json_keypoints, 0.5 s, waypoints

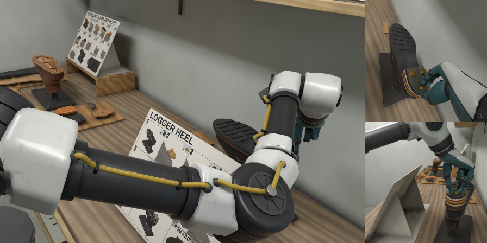R 472 -635 238, 0 0 -100, 99 -15 0, 10, tips 13 34 124, 24 59 126, 6 59 125, -10 40 60, -21 40 54. Base. Camera -270 -427 658, 89 9 -44, 12 -99 4
{"arm": {"points": [472.4, -634.9, 357.9, 457.1, -633.0, 238.0, 486.8, -637.6, 237.9], "thumb": [13.4, 33.8, 123.9], "index": [24.1, 58.6, 125.8], "middle": [6.3, 59.0, 125.1], "ring": [-9.5, 39.8, 59.9], "little": [-21.1, 39.8, 54.2]}, "base": [0.0, 0.0, 0.000]}

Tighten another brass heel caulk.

{"arm": {"points": [472.1, -635.3, 357.9, 467.2, -626.5, 237.9, 476.8, -644.1, 237.9], "thumb": [17.3, 45.8, 120.5], "index": [22.2, 51.7, 122.8], "middle": [6.0, 54.3, 123.1], "ring": [-10.5, 41.6, 56.9], "little": [-21.2, 41.1, 51.6]}, "base": [-0.3, -0.4, 0.000]}
